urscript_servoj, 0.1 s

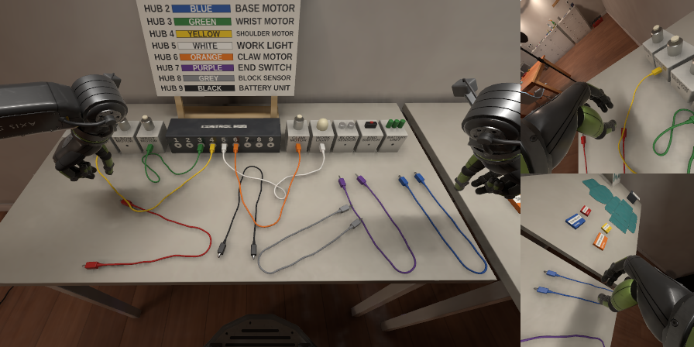R joints 122 71 -129 120 -112 104 -44, 384 -428 145, 3 0 -100, -1 -100 0, 23, tips 15 28 125, 24 66 126, 6 65 126, -10 41 66, -21 39 60. L joints 105 53 -117 106 -107 103 -33, 447 368 114, 3 1 -100, 11 -99 0, 22, tips 15 -28 124, 24 -66 125, 7 -65 125, -10 -40 66, -21 -39 59. Torso joints 389. Base. Head 0 52. Camera 98 -1 551, 62 0 -79, 0 -100 0
servoj([2.1361, 1.2399, -2.2525, 2.1027, -1.9556, 1.8092, -0.7670]) # right
rq_move(195) # right
set_thumb([0.015, 0.028, 0.125]) # right
set_index([0.024, 0.066, 0.126]) # right
set_middle([0.006, 0.065, 0.126]) # right
set_ring([-0.010, 0.041, 0.066]) # right
set_little([-0.021, 0.039, 0.060]) # right
servoj([1.8381, 0.9313, -2.0494, 1.8486, -1.8646, 1.8063, -0.5706]) # left
rq_move(196) # left
set_thumb([0.015, -0.028, 0.124]) # left
set_index([0.024, -0.066, 0.125]) # left
set_middle([0.007, -0.065, 0.125]) # left
set_ring([-0.010, -0.040, 0.066]) # left
set_little([-0.021, -0.039, 0.059]) # left
set_torso([0.389])
set_base([0.000, 0.000, 0.0000])
set_head([-0.0004, 0.9059])

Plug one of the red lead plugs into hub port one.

servoj([2.1354, 1.2386, -2.2525, 2.1008, -1.9552, 1.8084, -0.7674]) # right
rq_move(196) # right
set_index([0.023, 0.066, 0.126]) # right
set_middle([0.006, 0.065, 0.125]) # right
servoj([1.8196, 0.9506, -2.0305, 1.8945, -1.7775, 1.8777, -0.3753]) # left
rq_move(195) # left
set_middle([0.006, -0.066, 0.125]) # left
set_base([0.000, 0.000, 0.0002])
